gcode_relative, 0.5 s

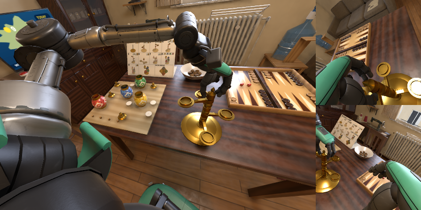R 512 -228 347, -10 37 -92, 73 66 19, 96, tips 15 -12 123, 21 106 124, 4 106 125, -13 107 122, -28 104 102. L 477 82 220, 0 0 -100, -70 72 1, 35, tips 15 -22 124, 24 -72 125, 6 -72 126, -10 -40 66, -21 -39 60. Base. Head 35 37. Camera 154 50 477, 52 46 -72, 57 -81 -11

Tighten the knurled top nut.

T2 G91 G1 X-0.1 Y-0.2 Z0.3 A-0.3 B0.0 C56.0 S34.7
